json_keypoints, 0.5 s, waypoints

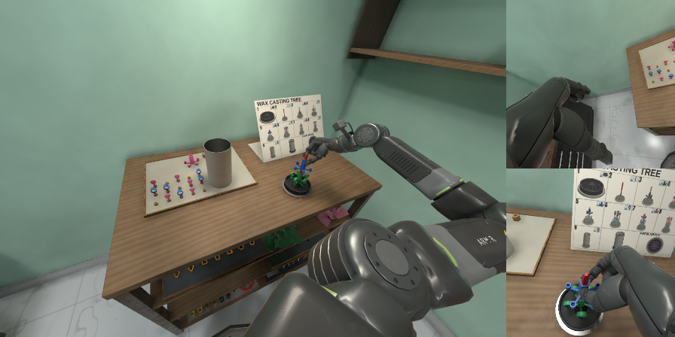R 263 -612 149, 31 36 -88, 77 -64 1, 2, tips 16 36 124, 17 61 125, 7 45 63, -11 43 56, -22 42 51. L 367 50 510, 0 1 -100, -100 0 0, 96, tips 15 12 123, 21 -106 124, 4 -106 125, -13 -107 122, -28 -104 102. Head -49 37. Camera 96 -68 529, 48 -60 -64, -75 -66 6
{"right": {"points": [225.7, -655.9, 254.4, 254.3, -605.3, 148.8, 271.1, -619.3, 148.9], "thumb": [16.5, 36.0, 123.7], "index": [16.7, 60.8, 125.3], "middle": [6.8, 44.9, 63.1], "ring": [-10.5, 43.0, 56.1], "little": [-21.8, 41.6, 51.2]}, "left": {"points": [367.6, 49.6, 630.4, 309.1, 50.3, 510.6, 425.1, 50.1, 510.1], "thumb": [15.3, 12.0, 123.1], "index": [21.1, -105.7, 124.2], "middle": [4.0, -106.2, 125.3], "ring": [-12.5, -106.9, 121.5], "little": [-28.1, -104.4, 102.2]}, "head": [-0.854, 0.639]}

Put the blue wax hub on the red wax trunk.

{"right": {"points": [226.0, -655.1, 227.5, 255.3, -605.2, 121.9, 270.7, -618.0, 122.0], "thumb": [18.6, 51.0, 118.1], "index": [18.6, 45.9, 119.9], "middle": [6.8, 45.0, 63.1], "ring": [-10.8, 43.3, 56.0], "little": [-21.4, 41.6, 51.2]}, "left": {"points": [367.9, 49.5, 630.1, 309.4, 50.2, 510.3, 425.4, 50.1, 509.9]}}
